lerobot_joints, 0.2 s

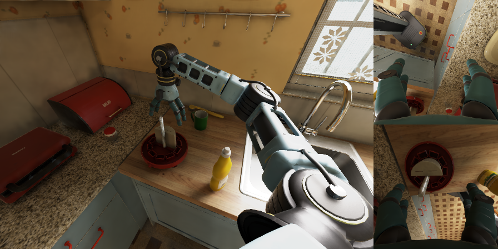R joints 88 49 -70 78 -91 106 6, 540 -296 1150, -2 8 -100, -92 -40 -2, 112, tips 18 -66 131, 19 66 131, -19 66 131, -19 -67 131. L joints 95 68 -69 129 -72 108 109, 349 234 1184, 0 0 -100, 71 71 0, 112, tips 19 66 131, 19 -66 131, -19 -66 131, -19 66 131. Torso joints 791. Base. Head -39 40. Camera 122 -54 1501, 60 -49 -64, -63 -78 0
{"right_j1.pos": 87.9, "right_j2.pos": 49.1, "right_j3.pos": -69.9, "right_j4.pos": 78.4, "right_j5.pos": -90.9, "right_j6.pos": 106.3, "right_j7.pos": 5.9, "right_grip.pos": 100, "right_thumb_x.pos": 18.3, "right_thumb_y.pos": -66.2, "right_thumb_z.pos": 130.8, "right_index_x.pos": 18.6, "right_index_y.pos": 66.0, "right_index_z.pos": 130.9, "right_middle_x.pos": -18.6, "right_middle_y.pos": 66.1, "right_middle_z.pos": 130.9, "right_ring_x.pos": -18.6, "right_ring_y.pos": -66.5, "right_ring_z.pos": 131.1, "left_j1.pos": 95.2, "left_j2.pos": 67.6, "left_j3.pos": -69.2, "left_j4.pos": 128.7, "left_j5.pos": -71.8, "left_j6.pos": 108.4, "left_j7.pos": 109.4, "left_grip.pos": 100, "left_thumb_x.pos": 18.6, "left_thumb_y.pos": 66.1, "left_thumb_z.pos": 131.1, "left_index_x.pos": 18.6, "left_index_y.pos": -66.1, "left_index_z.pos": 131.0, "left_middle_x.pos": -18.6, "left_middle_y.pos": -66.1, "left_middle_z.pos": 131.0, "left_ring_x.pos": -18.6, "left_ring_y.pos": 66.1, "left_ring_z.pos": 131.0, "t1.pos": 791.0, "forward.pos": 0.0, "left.pos": 0.0, "turn_left.pos": 0.0, "pan.pos": -39.2, "tilt.pos": 39.6}

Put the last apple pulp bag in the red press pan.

{"right_j1.pos": 94.8, "right_j2.pos": 58.7, "right_j3.pos": -71.7, "right_j4.pos": 100.5, "right_j5.pos": -80.3, "right_j6.pos": 110.4, "right_j7.pos": 20.9, "right_grip.pos": 100, "right_thumb_x.pos": 18.2, "right_thumb_y.pos": -66.7, "right_thumb_z.pos": 131.1, "right_index_x.pos": 18.6, "right_index_y.pos": 66.1, "right_index_z.pos": 130.9, "right_middle_x.pos": -18.6, "right_middle_y.pos": 66.3, "right_middle_z.pos": 130.8, "right_ring_x.pos": -18.6, "right_ring_y.pos": -66.9, "right_ring_z.pos": 130.5, "left_j1.pos": 95.6, "left_j2.pos": 67.7, "left_j3.pos": -69.5, "left_j4.pos": 128.6, "left_j5.pos": -71.7, "left_j6.pos": 108.3, "left_j7.pos": 109.3, "left_grip.pos": 100, "left_thumb_x.pos": 18.6, "left_thumb_y.pos": 66.1, "left_thumb_z.pos": 131.1, "left_index_x.pos": 18.6, "left_index_y.pos": -66.1, "left_index_z.pos": 131.0, "left_middle_x.pos": -18.6, "left_middle_y.pos": -66.1, "left_middle_z.pos": 131.0, "left_ring_x.pos": -18.6, "left_ring_y.pos": 66.1, "left_ring_z.pos": 131.0, "t1.pos": 790.5, "forward.pos": 0.0, "left.pos": 0.0, "turn_left.pos": 0.0, "pan.pos": -39.2, "tilt.pos": 39.6}
